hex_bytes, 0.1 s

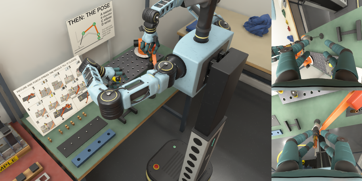R 74 789 1103, 1 100 1, 79 -1 61, 18, tips 19 -17 131, 19 17 131, -19 17 131, -19 -17 131. L -81 857 938, 69 67 28, -60 74 -31, 38, tips 18 27 131, 19 -27 131, -19 -27 131, -19 27 131. Base. Camera 1987, 0 70 71, 100 1 0

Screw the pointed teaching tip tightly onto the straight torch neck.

7FA7CE8057F07F0537D68800800800800800800800800800800800800800800800800800800A7D800800800800800800800800800800800800800800800
